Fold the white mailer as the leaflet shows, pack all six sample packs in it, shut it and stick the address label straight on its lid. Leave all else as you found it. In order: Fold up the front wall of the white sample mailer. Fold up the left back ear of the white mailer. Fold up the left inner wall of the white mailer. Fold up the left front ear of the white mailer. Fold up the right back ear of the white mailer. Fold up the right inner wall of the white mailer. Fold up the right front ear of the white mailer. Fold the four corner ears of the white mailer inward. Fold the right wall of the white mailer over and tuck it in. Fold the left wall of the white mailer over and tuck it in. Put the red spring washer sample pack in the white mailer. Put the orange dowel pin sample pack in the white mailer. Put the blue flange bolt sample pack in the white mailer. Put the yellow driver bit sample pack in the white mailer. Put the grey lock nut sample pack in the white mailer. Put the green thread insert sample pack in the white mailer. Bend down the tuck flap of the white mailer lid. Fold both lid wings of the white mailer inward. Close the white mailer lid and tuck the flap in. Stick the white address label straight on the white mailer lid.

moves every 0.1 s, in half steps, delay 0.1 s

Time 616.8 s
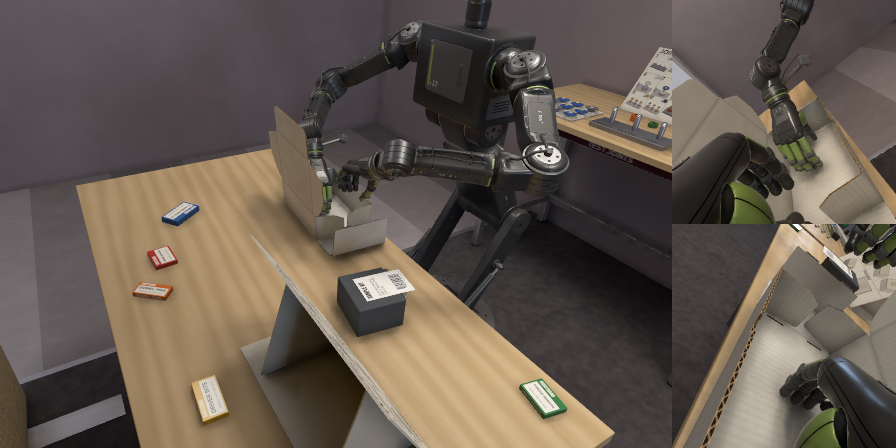C532 R489678560499600500529500404071t514502624i521588625m504587625r487590622l472591608e493614655 L514643513486597519551523417030t515475624i521430625m504429625r488428622l473426609e603601470

L512500473487506491500
L512500473487506491500
L511502475488504492500
L509500481490504493500
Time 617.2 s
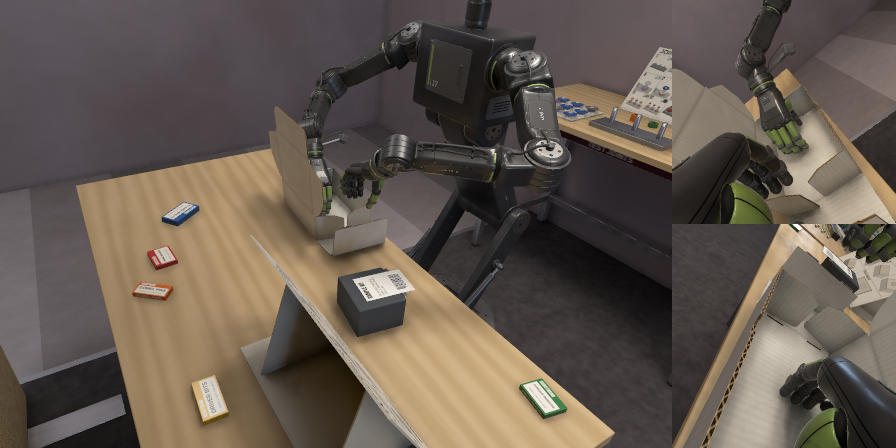C532 R489678560499600500529500404071t514502624i521588625m504587625r487590622l472591608e493614655 L517643507493599510549512413034t515477624i521429625m504429626r488428622l473426609e603598469

L506500484493504494500
L505500487493502494500
L504500489494502496500
L503500492497502497500
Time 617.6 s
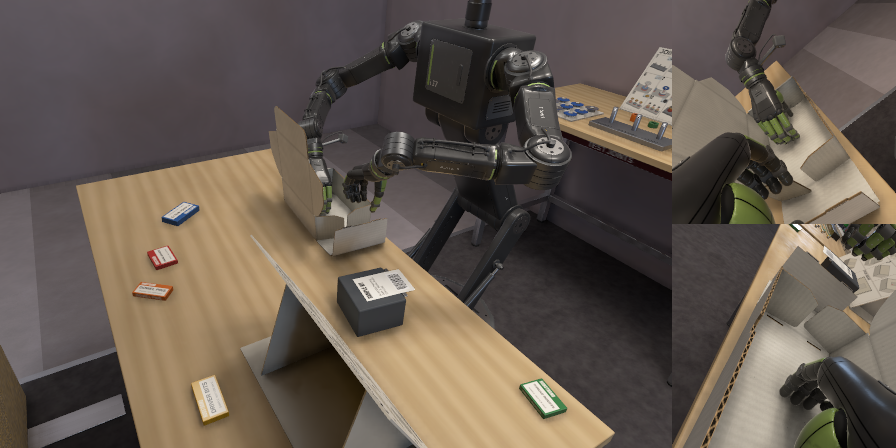C532 R489678560499600500529500404071t514502624i521588625m504587625r487590622l472591608e493614655 L519643503497600505547506412034t515477624i521429625m504429626r488428622l473426609e603597469

hold
hold
hold
L499518503t500496500i500505500m500505500r500505500l500505500
L499538503
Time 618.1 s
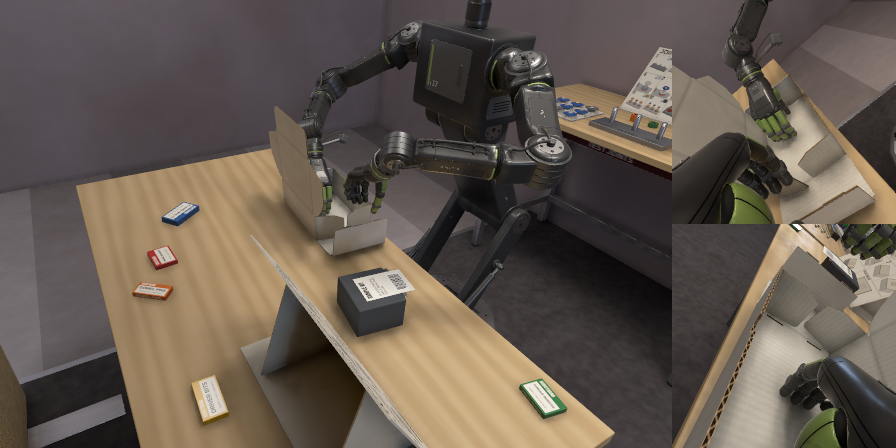C532 R489678560499600500529500404071t514502624i521588625m504587625r487590622l472591608e493614655 L519644503497600505547505412034t515477624i521429625m504429626r488428622l473426609e603597469

L498548501t500496500i500505500m500506500r500505500l500505500
L498546501497500499500t500496500i500504500r500504500l500503500e497510503
L498544501t500498500i500501500m500501500
L496542502t501489497i500506498m500504498
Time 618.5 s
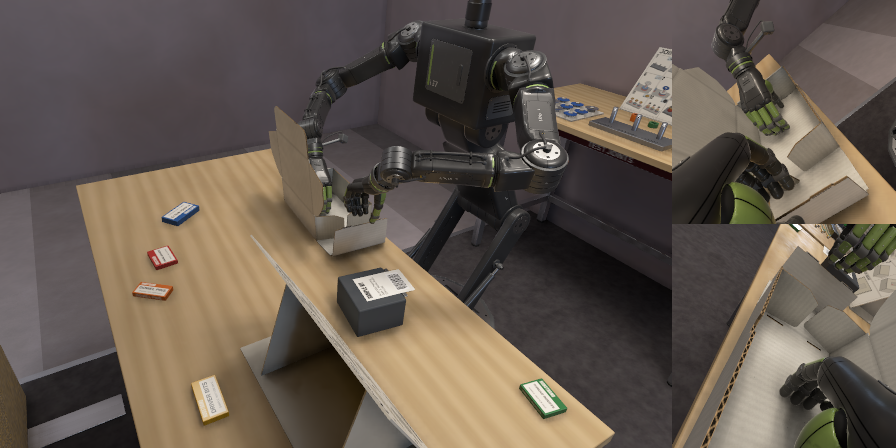C532 R489678560499600500529500404071t514502624i521588625m504587625r487590622l472591608e493614655 L519654503498600504547504412022t515472624i521435625m504435626r488435622l473432609e602600470

L497540503t500497499i500502499m500501499
L499534503t501491498i500505499m500503499
L498520501t500502501i500498501m500499501
Lt500496499i500501500m500501500
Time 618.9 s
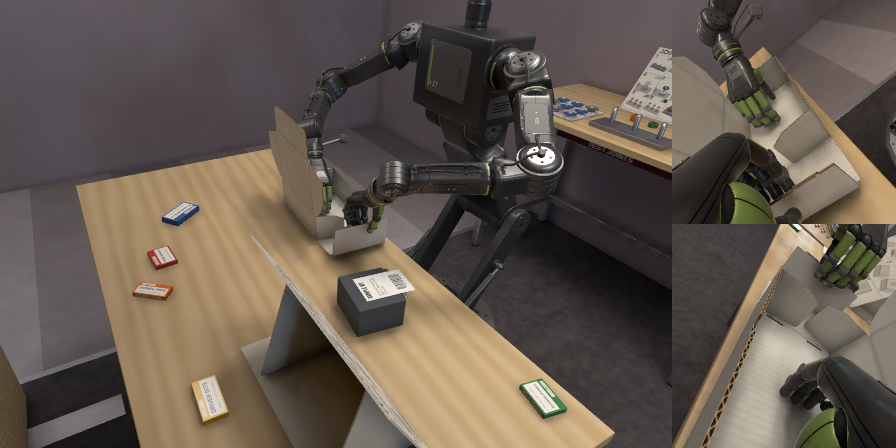C532 R489678560499600500529500404071t514502624i521588625m504587625r487590622l472591608e493614655 L519662503498600504547505412011t516465622i521439624m504438624r488435622l473433609e602604471

Lt499506502i500497501m500498501
hold
Lt499501502i500502501m500504501r500505500l500505500
Lt500497500m500505500
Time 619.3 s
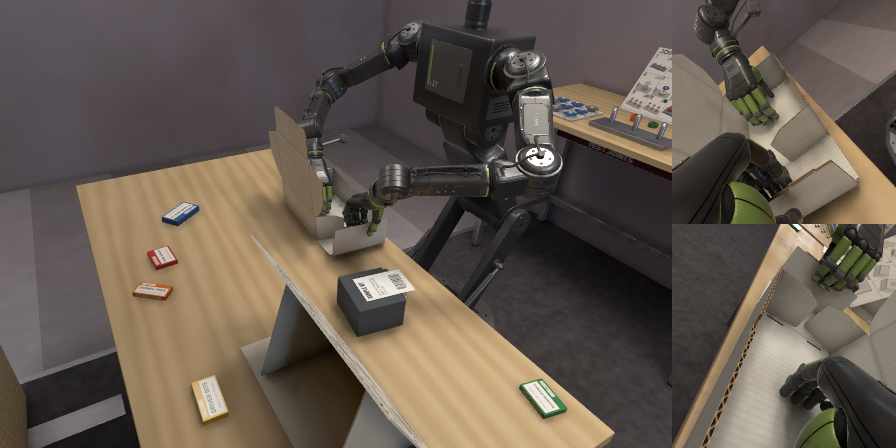C532 R489678560499600500529500404071t514502624i521588625m504587625r487590622l472591608e493614655 L519662503498600504547505412018t515469624i521437625m504436625r488436622l473433609e602604471

Lt500495500i500505500m500506500r500505500l500505500
Lt500495500i500506500m500506500r500505500l500505500
Li500506500m500505500r500505500l500505500
Lt500496500i500506500m500506500r500506500l500505500
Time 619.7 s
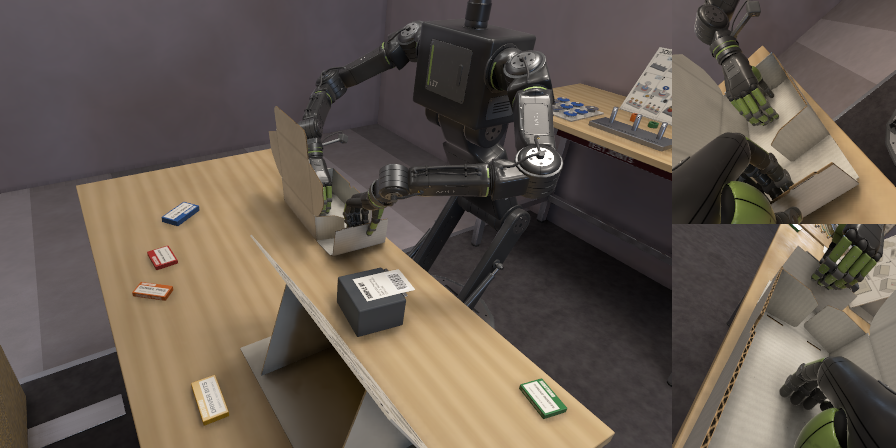C532 R489678560499600500529500404071t514502624i521588625m504587625r487590622l472591608e493614655 L519662503498600504547505412005t515464624i521443626m504444626r488443622l473440609e602604471

Lt500495500i500506500r500506500l500505500
Lt500498499i500502499m500501499r500507500l500508500
Lt501489496i500505498m500503498r500502499
Lt502480492i500508496m500505497r500504498
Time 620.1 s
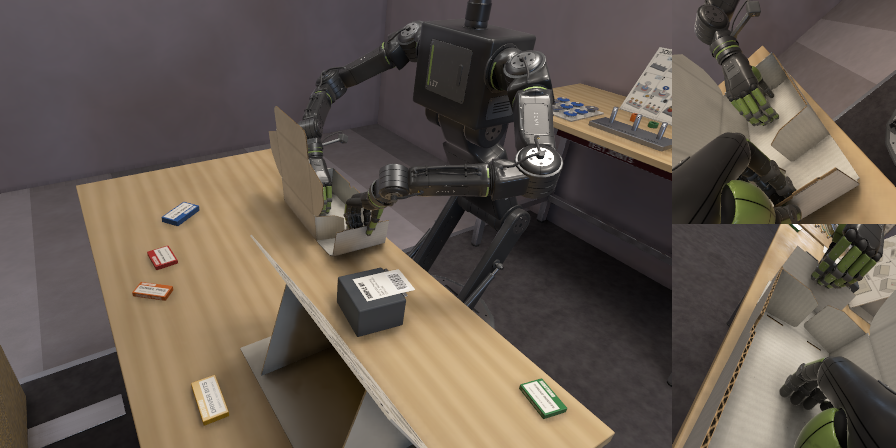C532 R489678560499600500529500404071t514502624i521588625m504587625r487590622l472591608e493614655 L519662503498600504547504412001t515463625i521448626m504447626r487448623l472448610e602603471

Lt503474489i499510495m500506497r501504498
L497498503
L494492507t503475489i499510496m501506497l501502499
R506534513 L492484512
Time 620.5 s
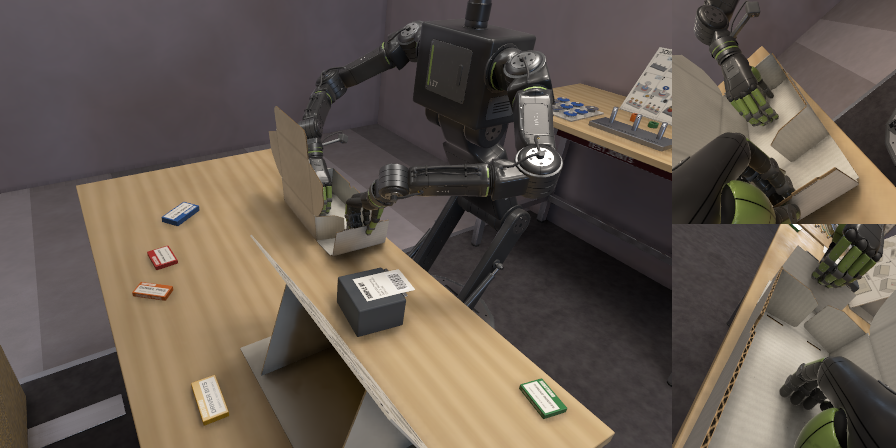C532 R489678560499600500529500404071t514502624i521588625m504587625r487590622l472591608e493614655 L519662503498600504546504411000t515462624i520449624m504448625r488448622l472449610e602604471

L489476520
L487472526r500504498
L484470532
L483472534
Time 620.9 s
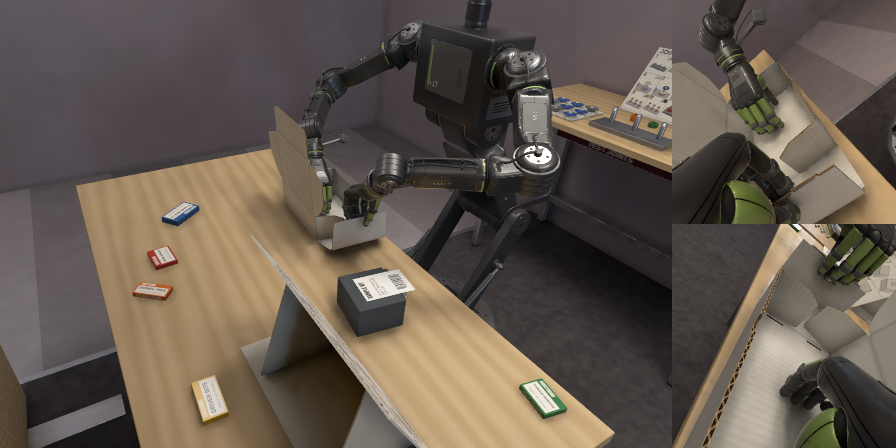C532 R489678560499600500529500404071t513502624i521588625m504587625r487590622l472591608e493614655 L516656508498600503546504411000t515462624i521450625m505449625r487448622l472447610e599602471

L482476537
L482478537503498501500
L487486526i499508496m500504498r501505498l502507498
hold
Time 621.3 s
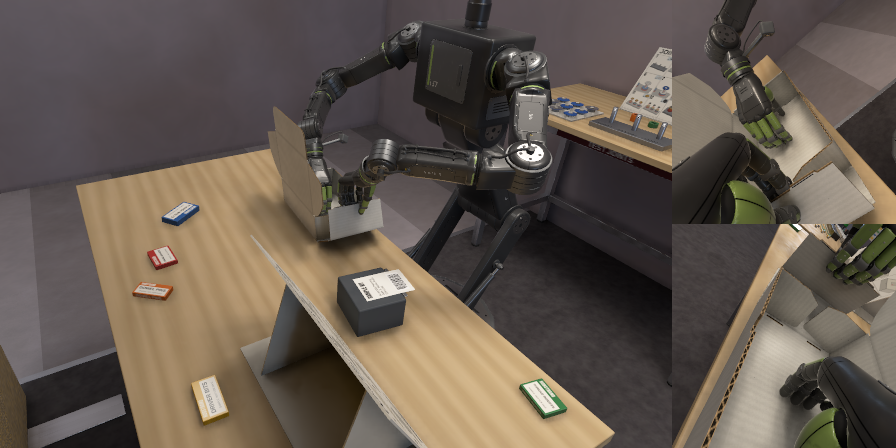C532 R489678560499600500529500404071t513502624i521588625m504587625r487590622l472591608e493614655 L514652514498600504546504411000t514463624i521450625m505449625r487448622l471445611e595602472

hold
Li500508497l503509497
Lt503481493i500506498m500503499r501504498l501504499
Lt501493498i500502499m500501499r500501499l501502499
Lt500501500i500499500m500499500r500499500l500499500
Lt500503500i500497500m500496500r500497500l499496500
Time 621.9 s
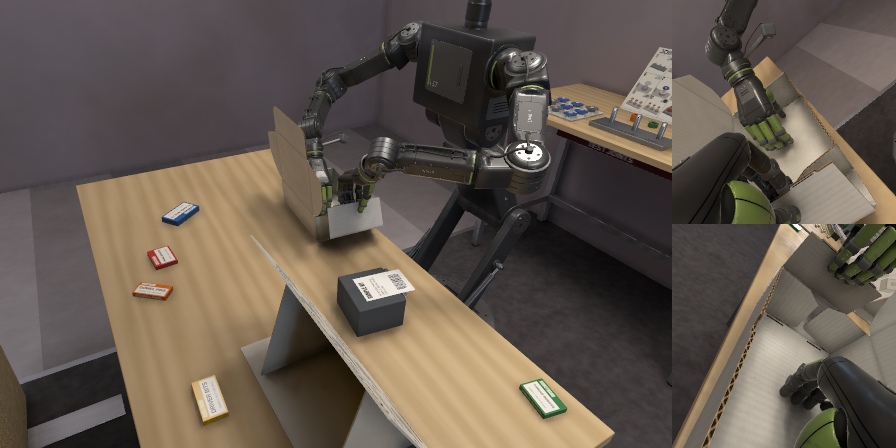C532 R489678560499600500529500404071t513502624i521587625m504587625r487590622l472591608e493614655 L514652514498600504546504411000t514463625i521449625m504449625r487448623l472444611e595602472

Lt500504500i500495500m500496500r500498499l501497500
Lt501514499i499485500m500483501r501483500l501478497
Lt501527498i500475501m500472501r500472500l501473497
Lt501531499i500469501m500469500r500467500l499472497
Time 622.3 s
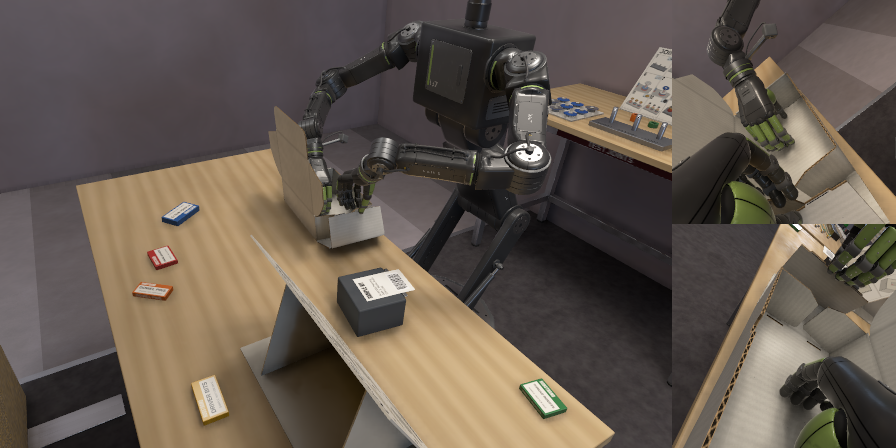C532 R489678560499600500529500404071t513502624i521588625m504587625r487590622l472591608e493614655 L513652515498600504546505412022t515474625i521439625m504437626r487437623l472430611e595602472

Lt500532499i500466501m500467500r500462499l499475494
Li500475499m500479500r501478500l500483494
Lm500484499r501486498
Lt500503499i500494498m500492499l500495498
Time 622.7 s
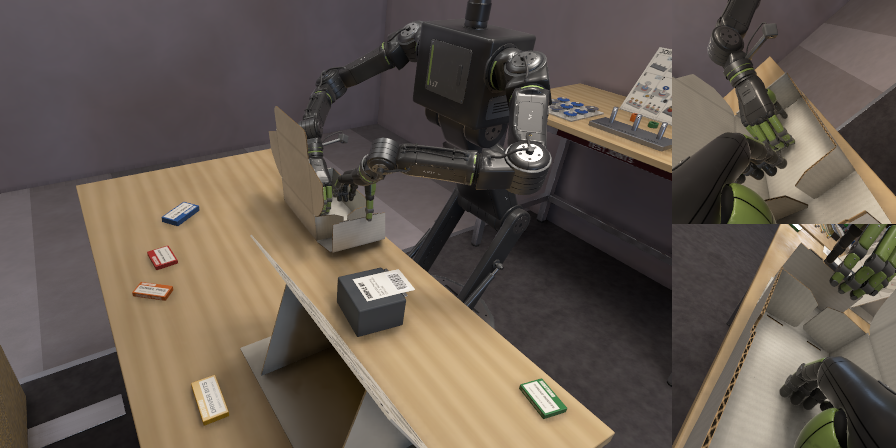C532 R489678560499600500529500404071t513502624i521588625m504587625r487590622l472591608e493614655 L513652515497600504547505412095t515510624i521400626m504400626r488397623l472399604e596602472

Lr500497499
hold
hold
Ll500498499
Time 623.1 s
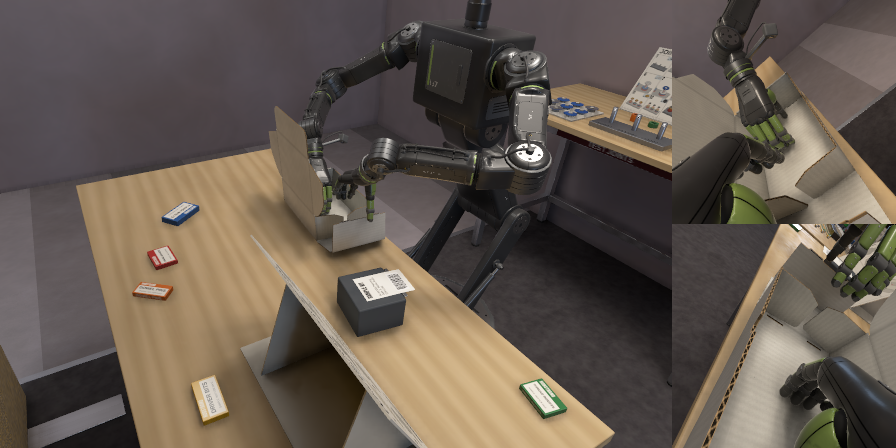C532 R489678560499600500529500404071t513502624i521588625m504587625r487590622l472591608e493614655 L513652515497600504547505412096t515512623i521397625m504394626r488393621l472397603e596602472

hold
hold
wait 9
L503512488515492509500
L510524474529484520500
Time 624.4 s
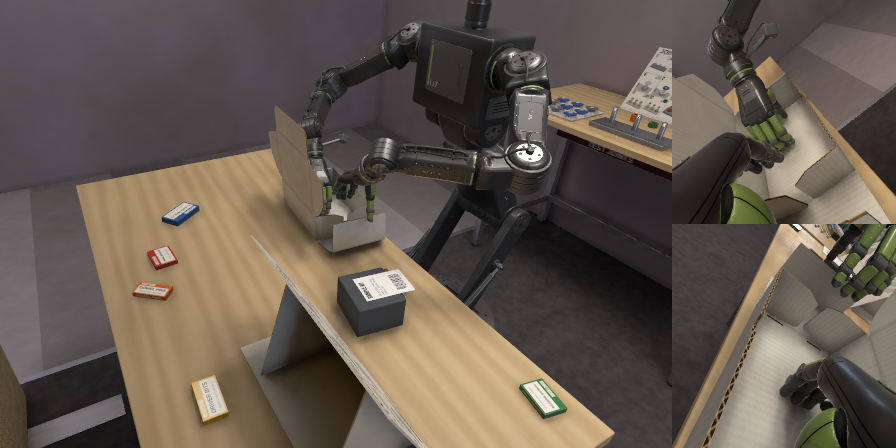C532 R489678560499600500529500404071t513502624i521588625m504588625r487590622l472591608e493614655 L513653514495600508548510413096t515512623i521396625m504394626r488393621l472395602e598603472

L517532464535480524500e573530502
L515532465535480524500
L511532471535486524500
L510532478534492526500
